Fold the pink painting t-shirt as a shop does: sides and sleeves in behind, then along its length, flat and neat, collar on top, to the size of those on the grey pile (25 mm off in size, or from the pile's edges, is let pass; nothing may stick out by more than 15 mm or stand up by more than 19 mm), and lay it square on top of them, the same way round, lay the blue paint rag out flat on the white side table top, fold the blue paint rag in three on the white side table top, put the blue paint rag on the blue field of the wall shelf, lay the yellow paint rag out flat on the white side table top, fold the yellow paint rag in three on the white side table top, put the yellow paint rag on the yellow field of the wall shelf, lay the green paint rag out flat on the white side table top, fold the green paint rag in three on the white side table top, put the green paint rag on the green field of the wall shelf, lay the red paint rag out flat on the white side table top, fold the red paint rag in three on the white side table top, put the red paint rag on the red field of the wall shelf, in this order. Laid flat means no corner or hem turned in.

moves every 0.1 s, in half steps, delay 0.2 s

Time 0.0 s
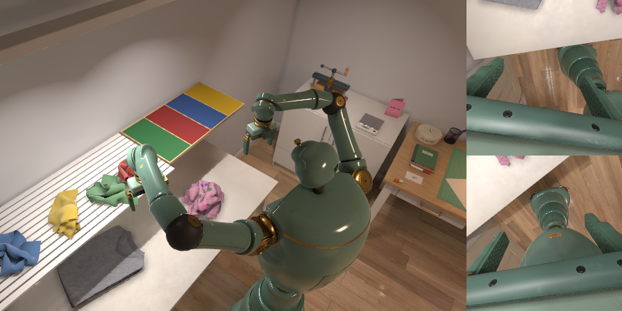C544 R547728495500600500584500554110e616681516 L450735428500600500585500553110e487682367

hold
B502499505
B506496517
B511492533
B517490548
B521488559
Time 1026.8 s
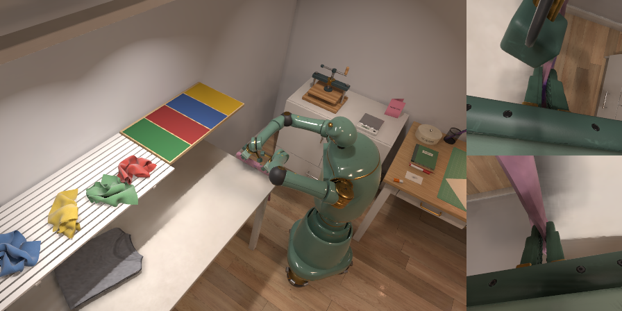C544 R546867619474589536440515421007e610812652 L578867596471587539560485578007e580788510

R469498454 L465504451501502497500
R477498463 L473502460502502499500
R486500473501500502500 L483500473
R493500488 L493500488
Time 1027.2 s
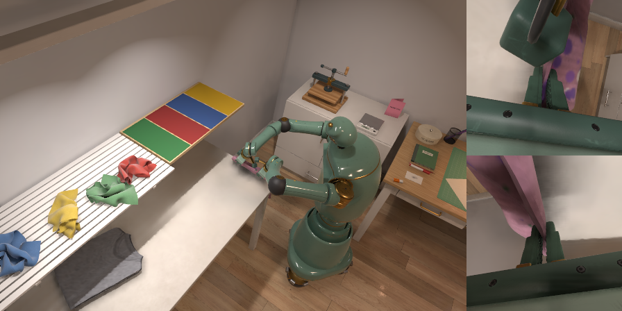C544 R540868611476589538440517422007e606812641 L571868586473587540561483577007e579789501

R498500497 L498500497500500500500
hold
L502498499
hold
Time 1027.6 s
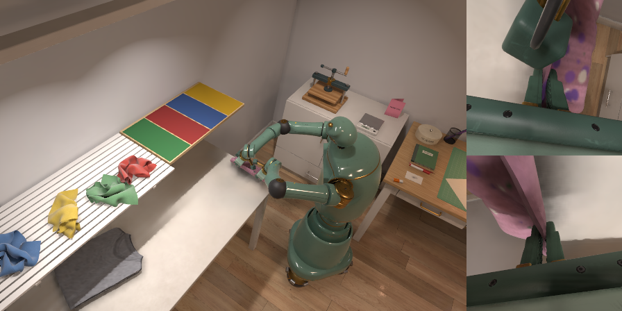C544 R538868608475589538440517422007e605812636 L569868584473587541561483577007e579790496

hold
hold
hold
B501502500
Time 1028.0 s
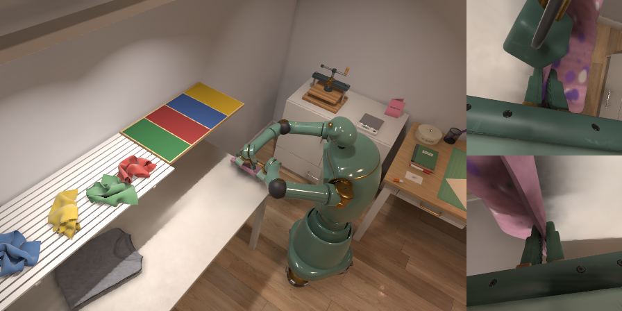C544 R538868608475589538440517422007e605812636 L569868584473587541561483577007e579790496

B502505500
B504509500
B507514500
B508518500
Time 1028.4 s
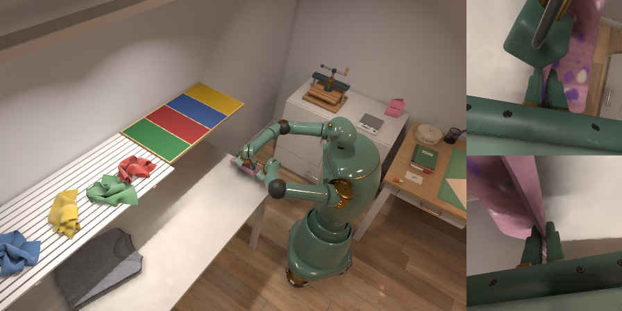C544 R537868607475589538440517422007e604812636 L569868583473587541561483577007e578790495

B510523500
B512526500
B513529500
B515533500
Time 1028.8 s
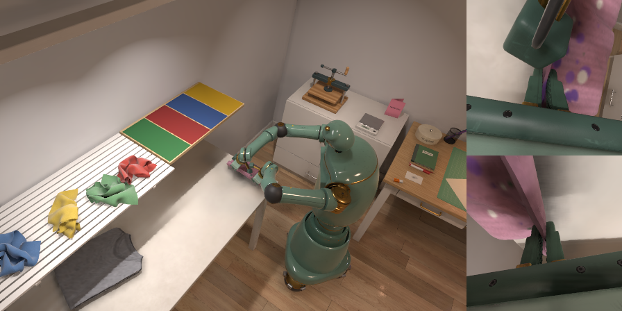C544 R532868599475589538440517422007e599812629 L563868575473587541561483577007e574790489

B517536499
B518539500
B518540500
B519542500
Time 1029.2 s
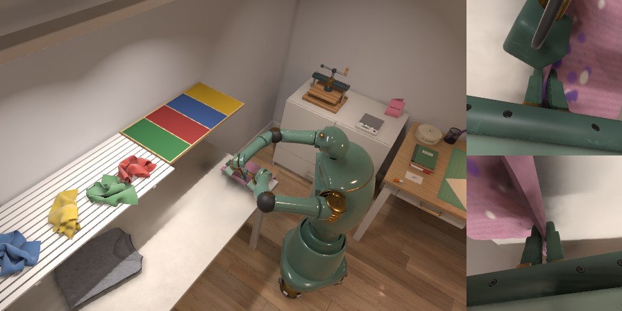C544 R522868586475589538440517422007e590812616 L553868562473587541561483577007e564790476

B520544500
B520545499
B521547499
B521545500
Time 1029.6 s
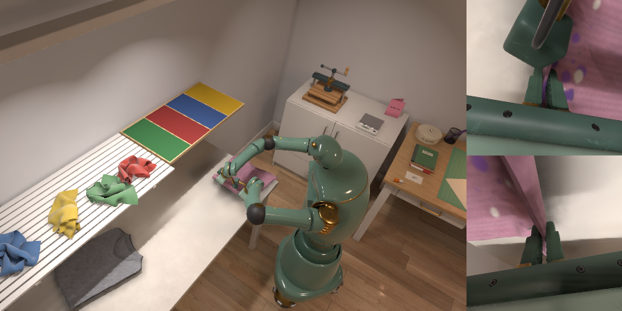C544 R510868569475589538440517422007e579812600 L541868545473587541561483577007e553790460

B521546500
B521546500
B520544500
B519542500
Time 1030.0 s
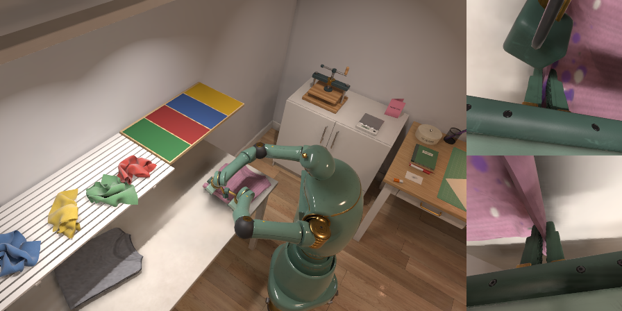C544 R497868552475589538440517422007e566812582 L528868527473587541562483577007e540790442

B519541500
B518540499
B516537500
B515533500
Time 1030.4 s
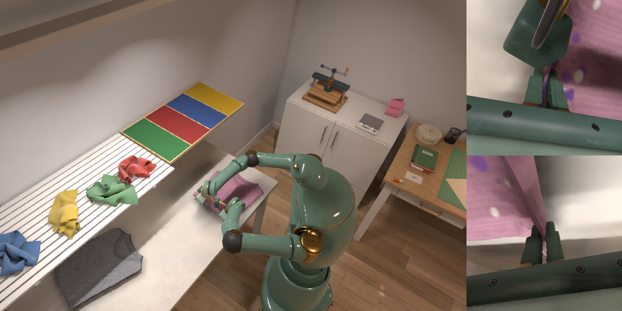C544 R484868533475589539439517422007e551812561 L515868509473587541562483577007e524790421

B514531500
B513528500
B511524500
B509520500
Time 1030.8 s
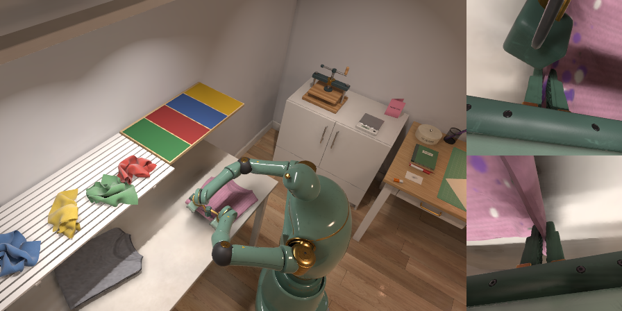C544 R476868522475589539440517422007e544812552 L507868498473587541562483577007e518790412

B507516500
B505511500
B504507500
hold
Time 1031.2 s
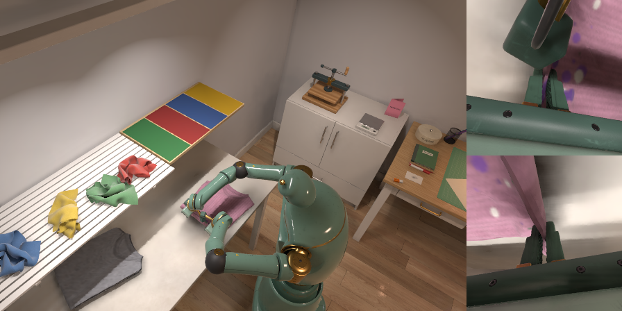C544 R471868515475589539439517422007e538812544 L502868490473587541562483577007e512790403

hold
hold
hold
hold
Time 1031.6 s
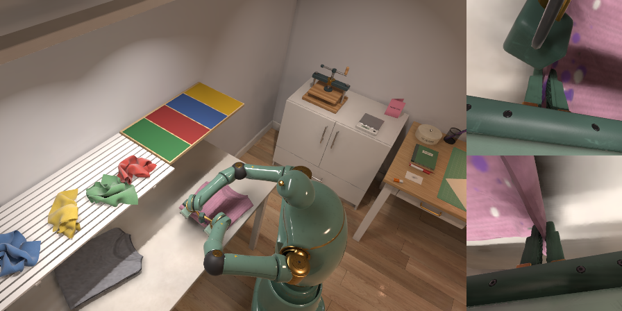C544 R470868514475589538439517422007e537812542 L501868490473587541562483577007e510790402

hold
hold
R499508498502500499500 L502508499502500499500
R498518497503500498500 L501516497502500496500
R498520497505500497500 L500520496502500496500
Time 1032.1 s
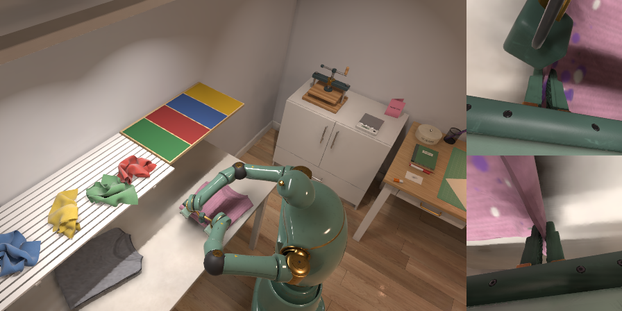C544 R470868514475589539439517422007e537813541 L501868490473587541562483577007e510791402

R496518498503500498515 L501518494503500498514
R496508493502500499500 L499508494
R493500488502500499517 L496500490502500499529
R490492485 L490492485
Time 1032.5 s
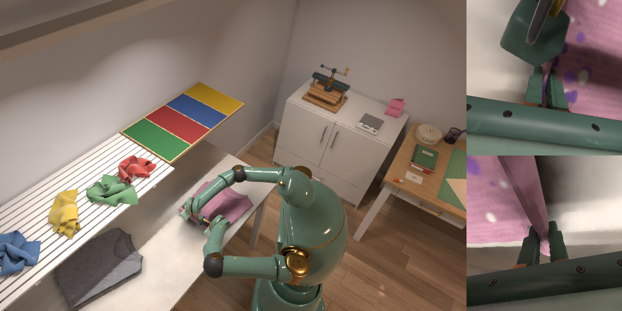C544 R469873513478588541440520423022e536815537 L501872489475587543561480577021e510794400

R487488480500500500507 L485490479500500500507
R484484475 L482486478
R483478473498500501503 L483480477500500500503
R488458481 L488460481
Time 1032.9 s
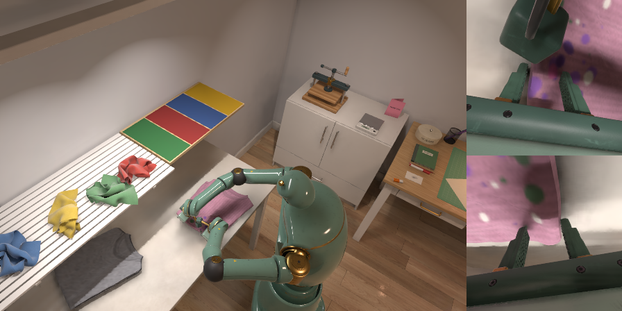C544 R466871510478588541440521423046e535814530 L498871485475587543561480577046e511793396

R495440492 L495440489498500501500
R501446513490498504500 L518444503492498505500
R505462535483496506500 L539462513485496510500
R510472546478496507500 L550470520480496510500e509440563
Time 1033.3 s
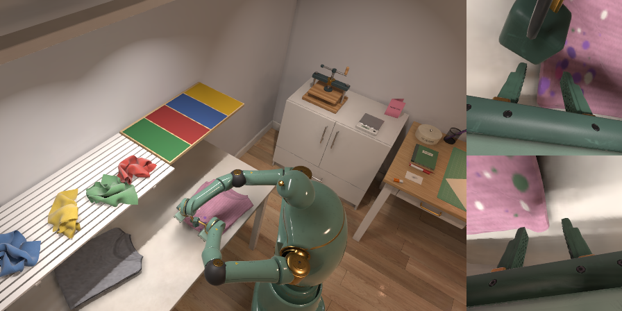C544 R464863506478589541440521423049e534810528 L496863482475587543561480577049e512787392

R510472546477498505500 L554470518480496510500
R510470543477498505500 L554472516481496512500
R508474540480498505500 L547476515483498511500
R506484525488498503500 L528486511490498506500
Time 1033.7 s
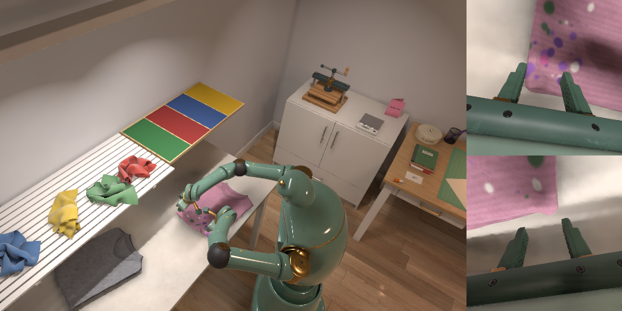C544 R465856515473592527441506419049e537808545 L506855485467589531560494580049e514775404

R503494508 L511496503
hold
hold
L501498502
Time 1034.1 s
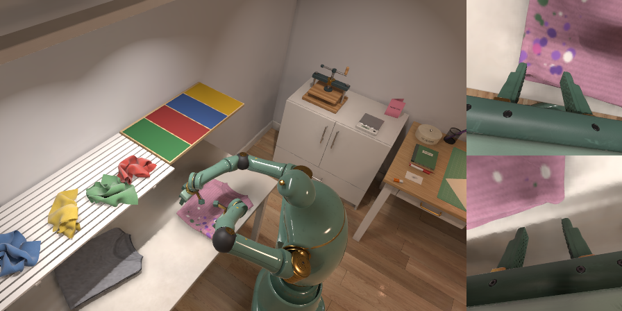C544 R467852520470594517442496418049e540807555 L512852487462590523558504581049e517768413

hold
L501498502
L500498504
hold
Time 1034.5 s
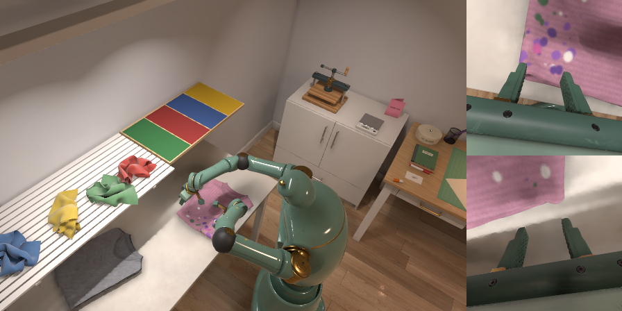C544 R467852520470594517442497418049e540807554 L512852487462590523558504581049e517768414

hold
hold
R533506503498500497500 L493498485499494498500
R565514509493500493500 L485496472499488498500
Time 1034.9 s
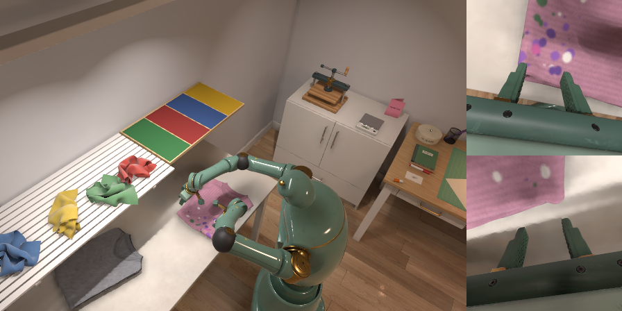C544 R466852520470594517442497418049e540807554 L512852488462590523559504581049e517768414

R577518511492500491500 L482494467500486500500
R576518509493500488500 L480494468498484501500
R576516509493500488500 L479494466498484501500
R570512510494500490500 L481496469500486500500
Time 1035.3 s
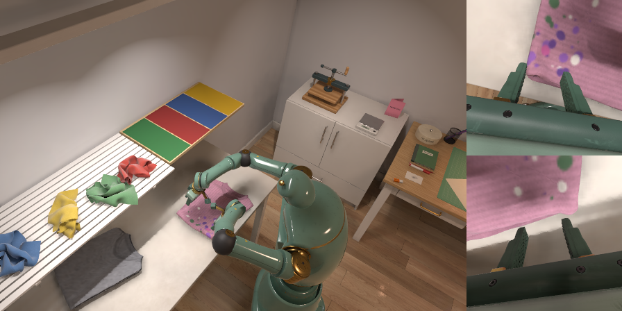C544 R477855522474596514442496419049e545809563 L509852483461590520553503585049e517768410

R545508507496500493500 L489498483
L496498493
hold
R502498499
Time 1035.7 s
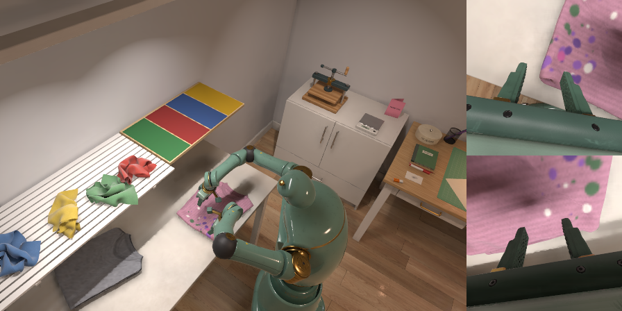C544 R491858524480598509442496419049e551810572 L505851477460590516544504589049e518766406

hold
L503498501500498500500
B501499498
L500500500 B503496491
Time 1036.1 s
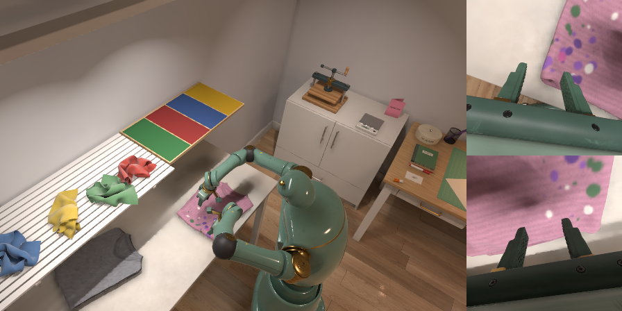C544 R491858523480598509442496419049e551810572 L505851477460590516545504589049e518766406

B507491482
B510486474
B513482465
B515479458
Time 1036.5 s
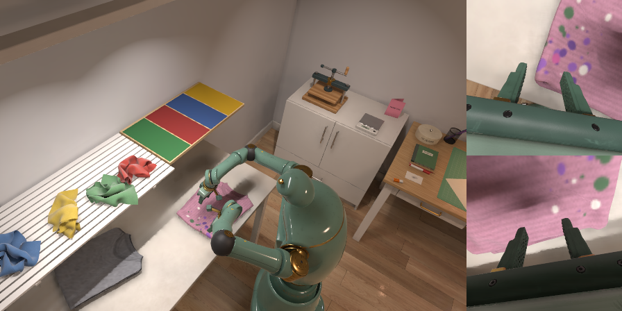C544 R492858531481598510439496421049e554810579 L505851485460590518547504588049e513766416

B517476453
B518474450
B519472448
L503498501 B519472448
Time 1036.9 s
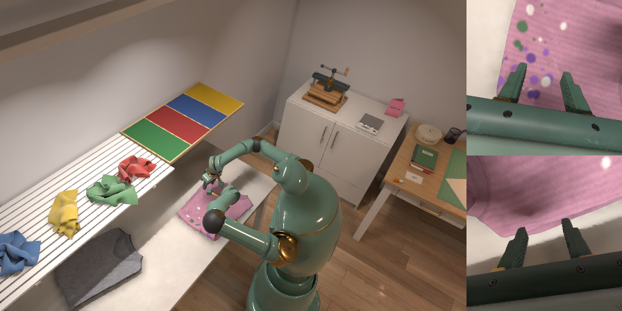C544 R498858560482598512429496430049e567810600 L504851512463590523558504581049e504766444

B518474450
B517477454
B515479460
B512482467
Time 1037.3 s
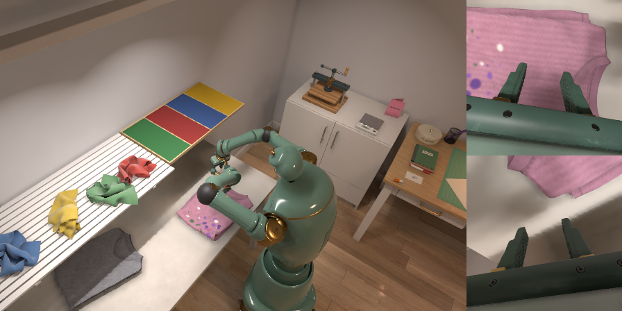C544 R510858592484598515419496441049e584810620 L509851544467590528570504571049e498766475

B509487475
B506492484
hold
hold
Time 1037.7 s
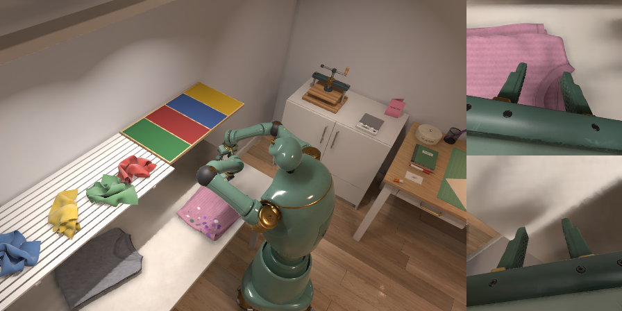C544 R519858609486598516414496449049e593810628 L514851561469590530576504565049e497766490

hold
hold
hold
R499504498497496502500 L501500502500494500500
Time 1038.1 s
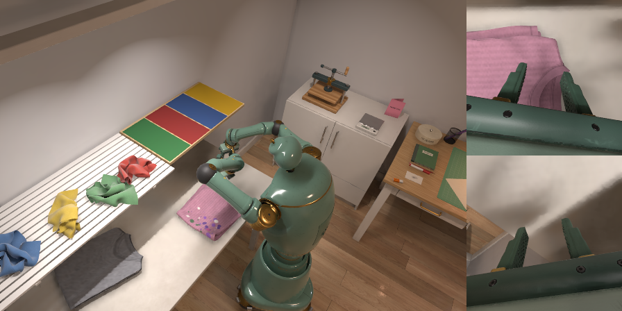C544 R520858610486598516414496450049e594810630 L514851562470590531577504564049e497766493

R498508497493492504503 L502502503500488500503
R498514497488488507500 L503504508497480499500
R496520493483482511495 L502506511497472499495
R495524492481480512500 L502508511497470499500
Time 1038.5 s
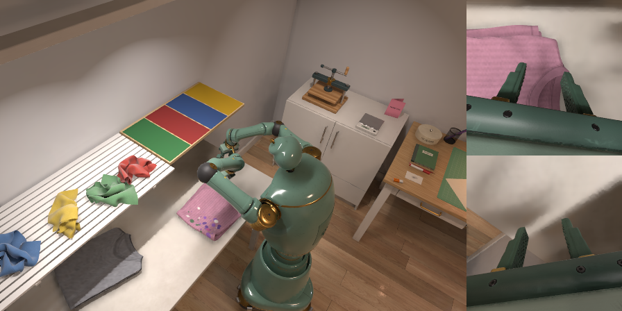C544 R519859610483598512416492446052e596813630 L514852563468590529572504569052e499766496

R493522493481482512500 L504508510497470499500
R490520492481482512500 L504508510497470499500
R488518491480480510500 L504506510497470499500
R484514489481480507500 L506506510497470499500
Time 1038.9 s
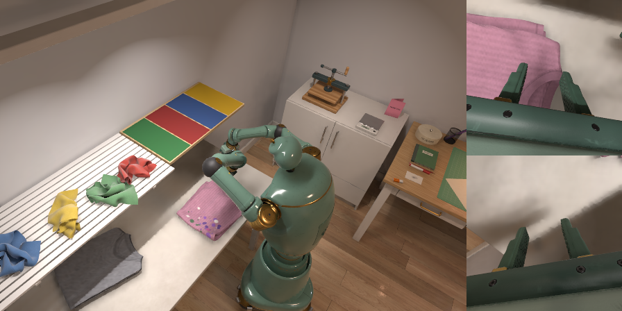C544 R518864608476597498424480438047e600819631 L515853565464591520557505582047e503765502

R478508483480480503503 L508508509498472497503
R474502481478480499500 L507508507497472495500
R472498477477480498496 L508510505495472496496
R470498479479480497500 L510510505495472496500
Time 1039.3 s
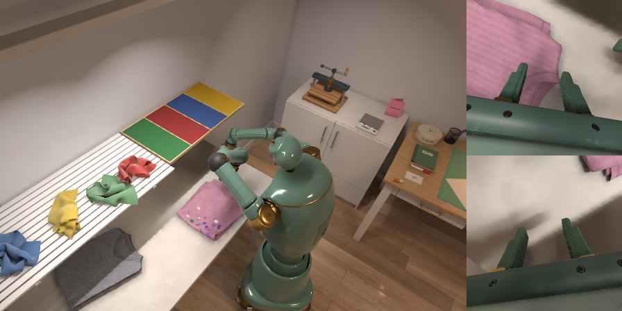C544 R514867606473594479435467431050e600824629 L516855568462592510538506592050e508765509

R468494480479480497500 L512508504497472495500
R475494483485484498500 L509506504498478497500
R485496488490488499500 L504506502499486498500
R494498494 L504502502499492498500
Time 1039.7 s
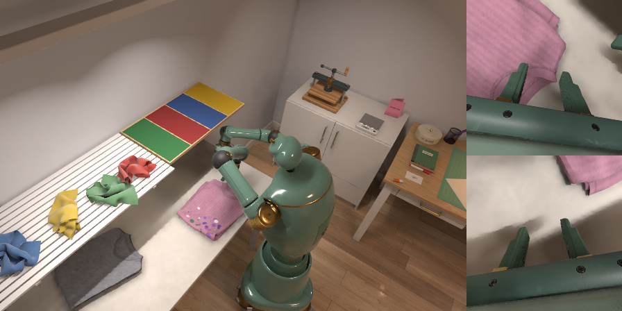C544 R507867601481589458446455428046e589824623 L518857569465593497515508599046e513767515

hold
hold
hold
hold
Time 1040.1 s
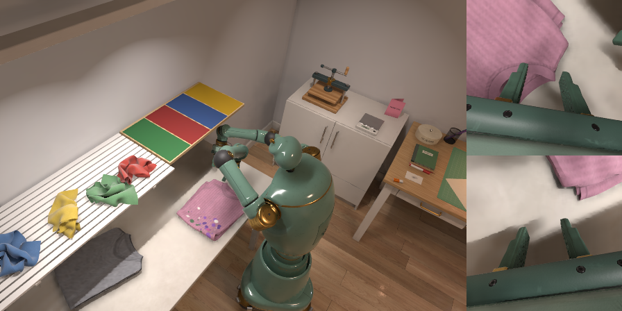C544 R505867600483588455449453428046e587824622 L519858570466594495510509599046e514767516

L499500498
R501498502
L501500497
hold
hold
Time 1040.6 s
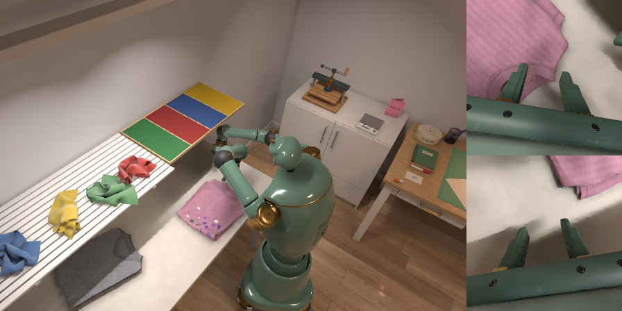C544 R505867600483588455449453428046e587824622 L518858569466594495510509599046e514767516

R500500500
L500500500
L495506503500502500500
R502498499 L489516509501504497500
L479526515501506494500
L472534522501508494500
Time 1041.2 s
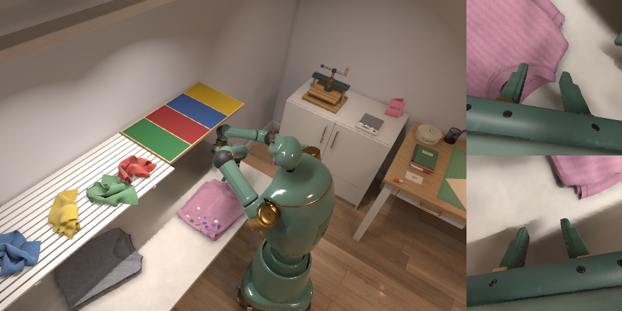C544 R505867600483588455449453428046e587824622 L518859570466594495511509599046e513769516

L472540522501508494500
L475542520501508494500
L480544517502506496500
L489546512502504499500
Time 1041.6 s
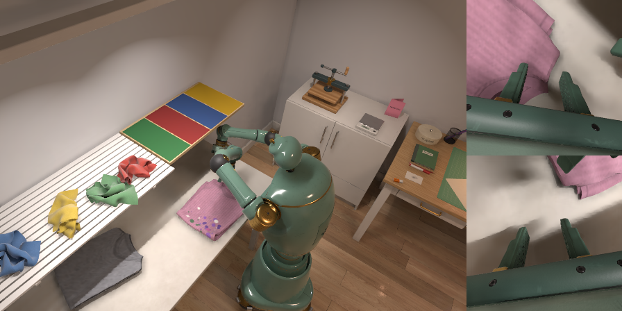C544 R505867600483588455449453428046e587824622 L512867575470595497517508598046e509779517

L494538506
L498526501500500500492e493528500
L500512496
L501504490502500499493
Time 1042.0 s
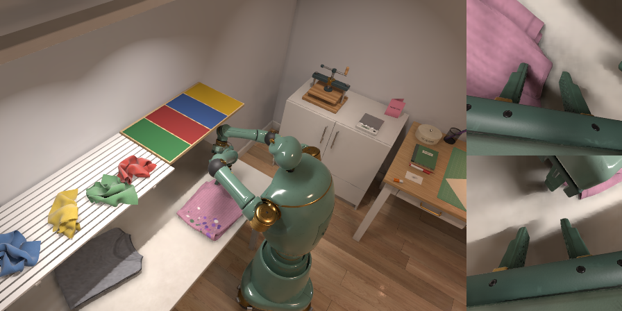C544 R505867600483588455449453428046e587824622 L509876577471596498519508598046e508785519

L501502490
L501502490500500500492
L501502490
L499502491500500500490
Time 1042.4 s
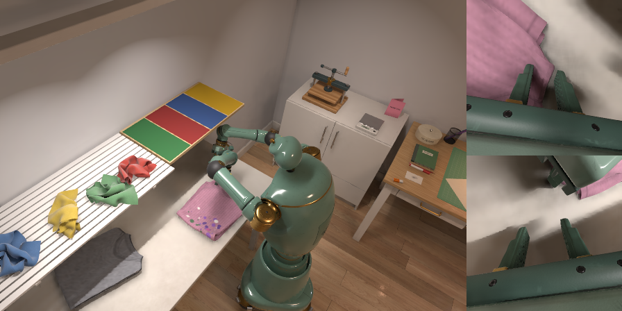C544 R505867600483588455449453428046e587824622 L509877576472596499519507598023e506786517

L498502489500500500490
L498502489500500500493
L500500488500500500493
L499500491500500500503
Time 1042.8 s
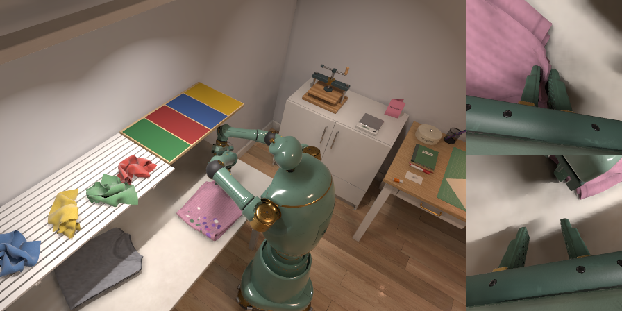C544 R505867600483588455449453428046e587824622 L509877574471596498519507598004e505786516

L500496493
L500492496500500500495
L501490497
L502490499
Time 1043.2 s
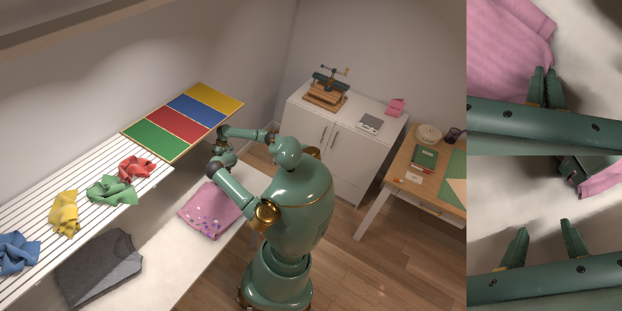C544 R505867600483588455449453428046e587824622 L509876572471596498519507598005e505785515

hold
hold
hold
hold
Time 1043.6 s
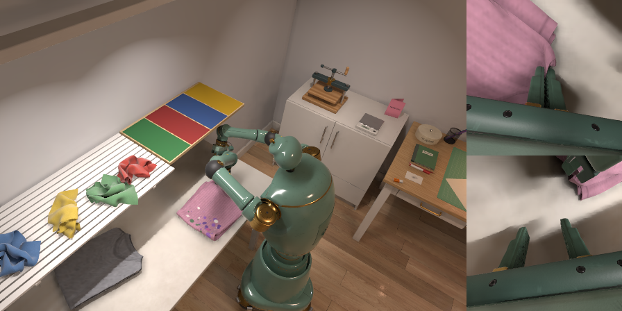C544 R505867600483588455449453428046e587824622 L509875572471596498520507598003e505784515

hold
L502492496
L506484494
L509472492
L511464491
L511460488502498499500
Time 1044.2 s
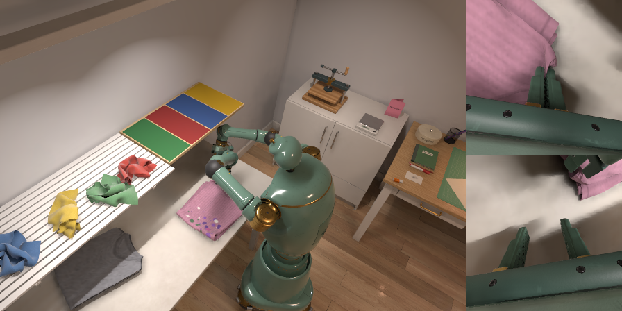C544 R505867600483588455449453428046e587824622 L509873571471596499520507598003e505782515

L514460484
L514462482500504504500
L516464481500508507500
L516466481501508509500
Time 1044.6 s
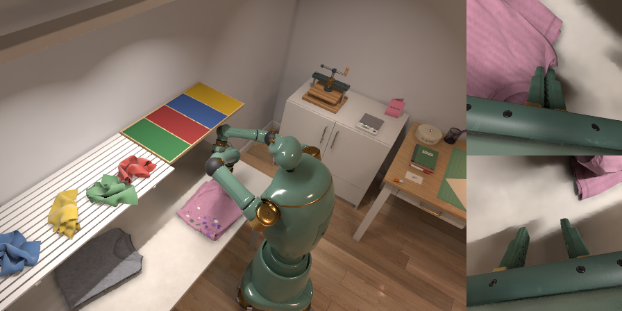C544 R505867600483588455449453428046e587824622 L512864568470596500520506598003e505773511

L516468481501508509500
L518470479502508511500
L518468477502506511500
L517470475502504511500
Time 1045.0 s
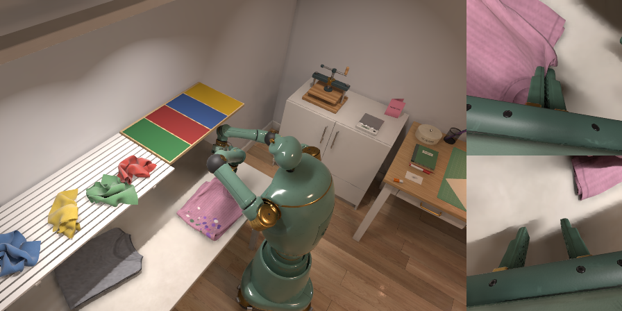C544 R505867600483588455449453428046e587824622 L515857565465594503525507597003e507768509

L516472476502502511500
L514478482503500508500
L510484486500500504500
L505492492499500503500
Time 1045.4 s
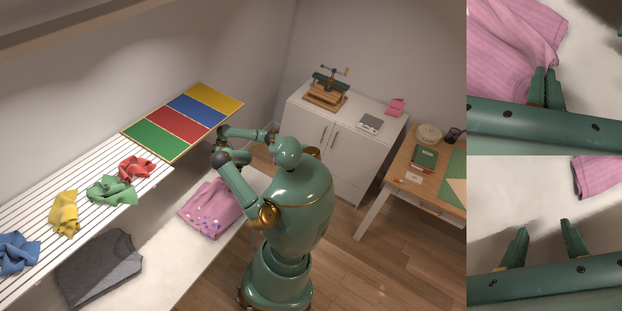C544 R505867600483588455449453428046e587824622 L519851559458590506527507596003e510760507

hold
hold
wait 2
R501500490501500497503 L503496498
R500500481501498494500 L504494495501500502500
